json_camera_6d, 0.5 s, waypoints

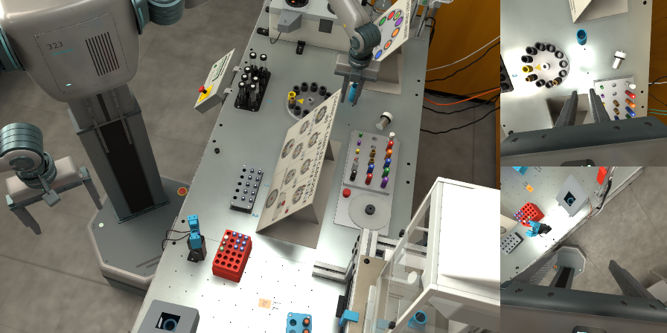R -407 109 1071, 0 55 83, -90 37 -25, 128. L 326 -222 1579, 0 56 83, 96 22 -15, 29. Base. Camera 2254, 0 -56 -83
{"right": {"position": [-0.407, 0.109, 1.071], "rotation": [0.444, 0.745, -0.497, -0.896, 0.370, -0.246], "gripper": 0.128}, "left": {"position": [0.326, -0.222, 1.579], "rotation": [0.267, -0.801, 0.537, 0.964, 0.223, -0.146], "gripper": 0.029}, "base": [0.000, 0.000, 0.000]}

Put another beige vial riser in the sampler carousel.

{"right": {"position": [-0.407, 0.109, 1.071], "rotation": [0.444, 0.745, -0.498, -0.896, 0.370, -0.245], "gripper": 0.128}, "left": {"position": [0.405, -0.119, 1.539], "rotation": [0.267, -0.802, 0.535, 0.964, 0.222, -0.148], "gripper": 0.029}, "base": [0.000, 0.000, 0.000]}
